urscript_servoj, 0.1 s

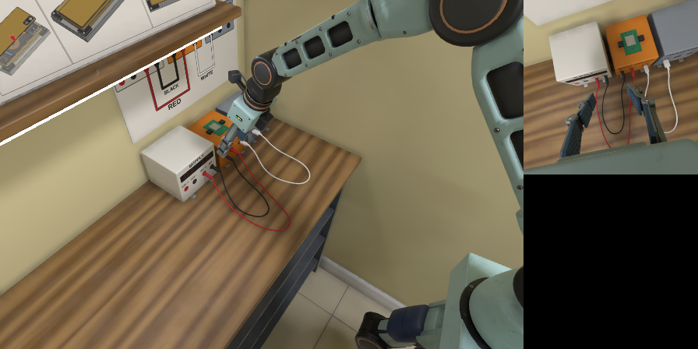R joints 29 42 13 90 -7 26 -8, 660 -205 176, 41 -6 -91, -14 -99 0, 70. Torso joints 408. Camera 306 336 761, 30 -60 -74, -89 -46 2
servoj([0.5048, 0.7274, 0.2216, 1.5624, -0.1207, 0.4532, -0.1361])
rq_move(125)
set_torso([0.408])

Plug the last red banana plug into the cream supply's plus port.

servoj([0.5094, 0.7181, 0.2238, 1.5674, -0.1187, 0.4600, -0.1389])
